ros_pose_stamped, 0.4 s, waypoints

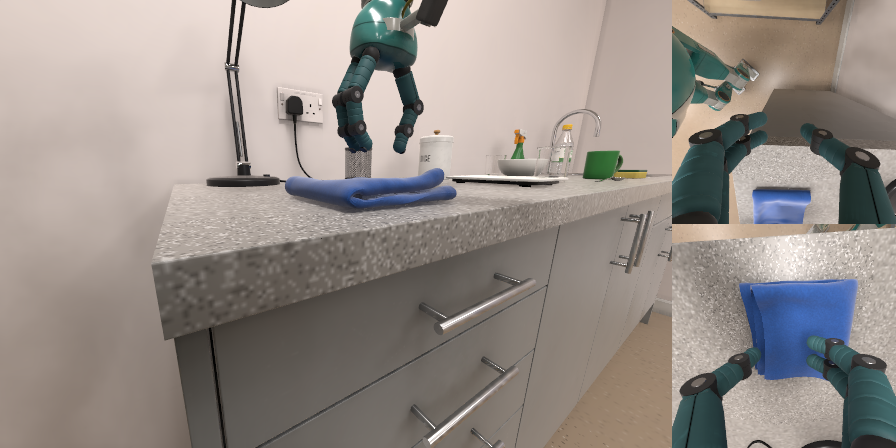R 533 46 986, 1 1 -100, -70 71 0, 50, tips 0 -34 145, 12 33 146, -12 33 147. L 282 298 1036, 0 0 -100, 71 70 0, 36, tips 0 27 145, 12 -26 146, -12 -26 147. Camera 185 22 951, 95 23 -22, 24 -97 0
right_pose: {position: {x: 0.5329, y: 0.0458, z: 0.9860}, orientation: {x: -0.381, y: 0.925, z: 0.003, w: 0.004}}
right_gripper: {position: 0.0501}
right_thumb: {thumb_x: 0.0000, thumb_y: -0.0343, thumb_z: 0.1453}
right_index: {index_x: 0.0115, index_y: 0.0328, index_z: 0.1465}
right_middle: {middle_x: -0.0115, middle_y: 0.0330, middle_z: 0.1466}
left_pose: {position: {x: 0.2819, y: 0.2979, z: 1.0364}, orientation: {x: -0.385, y: -0.923, z: -0.002, w: 0.001}}
left_gripper: {position: 0.0360}
left_thumb: {thumb_x: 0.0000, thumb_y: 0.0270, thumb_z: 0.1454}
left_index: {index_x: 0.0115, index_y: -0.0262, index_z: 0.1463}
left_middle: {middle_x: -0.0115, middle_y: -0.0260, middle_z: 0.1466}

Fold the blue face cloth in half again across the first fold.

right_pose: {position: {x: 0.5413, y: 0.0372, z: 1.0620}, orientation: {x: -0.381, y: 0.925, z: -0.001, w: 0.003}}
right_gripper: {position: 0.0504}
right_thumb: {thumb_x: 0.0000, thumb_y: -0.0351, thumb_z: 0.1460}
right_index: {index_x: 0.0115, index_y: 0.0337, index_z: 0.1469}
right_middle: {middle_x: -0.0115, middle_y: 0.0329, middle_z: 0.1466}
left_pose: {position: {x: 0.2818, y: 0.2981, z: 1.0363}, orientation: {x: -0.385, y: -0.923, z: -0.002, w: 0.001}}
left_gripper: {position: 0.0363}
left_thumb: {thumb_x: 0.0000, thumb_y: 0.0274, thumb_z: 0.1457}
left_index: {index_x: 0.0115, index_y: -0.0258, index_z: 0.1463}
left_middle: {middle_x: -0.0115, middle_y: -0.0261, middle_z: 0.1466}
